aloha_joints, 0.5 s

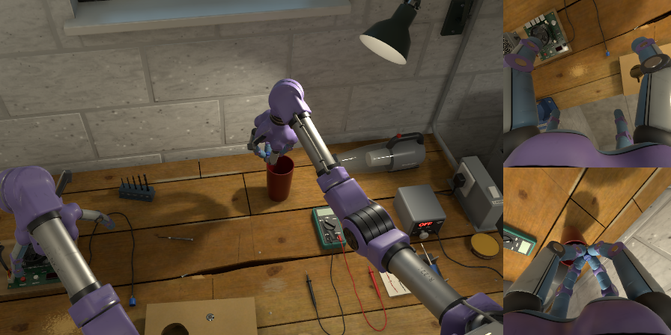R joints 69 15 44 52 -125 71, 817 -442 1081, 22 -1 -97, 76 -63 18, 11, tips 0 -16 178, 16 0 178, 0 15 178, -15 0 178. L joints 85 -3 31 56 -136 138, 827 197 1199, 16 -9 -98, -15 -99 7, 195, tips 0 110 179, 110 0 179, 0 -110 179, -110 0 179. Camera 82 291 2154, 50 -45 -74, -66 -75 1
[1.479, -0.052, 0.549, 0.973, -2.377, 2.404, 1.00, 0.000, 0.110, 0.179, 0.110, 0.000, 0.179, 0.000, -0.110, 0.179, -0.110, 0.000, 0.179, 1.198, 0.267, 0.763, 0.903, -2.175, 1.242, 0.06, 0.000, -0.016, 0.178, 0.016, 0.000, 0.178, 0.000, 0.015, 0.178, -0.015, 0.000, 0.178]

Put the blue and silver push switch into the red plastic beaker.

[1.480, -0.052, 0.547, 0.972, -2.376, 2.404, 1.00, 0.000, 0.110, 0.179, 0.110, 0.000, 0.179, 0.000, -0.110, 0.179, -0.110, 0.000, 0.179, 1.144, 0.323, 0.729, 0.889, -2.080, 1.244, 0.00, 0.000, -0.013, 0.176, 0.011, 0.000, 0.175, -0.001, 0.010, 0.176, -0.009, -0.001, 0.175]
